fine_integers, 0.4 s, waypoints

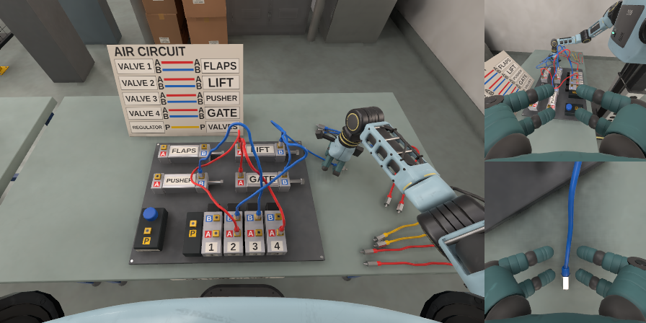R 536 -295 824, 3 8 -100, 90 -43 -1, 27, tips 19 -21 109, 19 21 109, -19 22 109, -19 -22 109. L 347 417 1222, 9 -94 -34, -99 -10 1, 25, tips 19 21 109, 19 -21 109, -19 -21 109, -19 21 109. Base. Head 0 57. Camera 123 1 1478, 54 0 -84, 0 -100 0
53559,-29485,82444,-26117,-16486,-1096,2670,1859,-2142,10901,1857,2148,10902,-1857,2155,10922,-1857,-2156,10926,34654,41727,122191,15504,-13907,10808,2530,1857,2064,10908,1857,-2086,10919,-1857,-2118,10887,-1857,2133,10901,0,0,0,0,9966

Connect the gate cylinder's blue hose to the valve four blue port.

53621,-29374,81141,-26138,-16491,-1135,2725,1859,-2167,10931,1857,2123,10870,-1857,2161,10966,-1857,-2151,10972,34622,41709,122198,15502,-13908,10809,2544,1857,2103,10917,1857,-2091,10927,-1857,-2137,10884,-1857,2135,10921,41,1,2,-22,9956
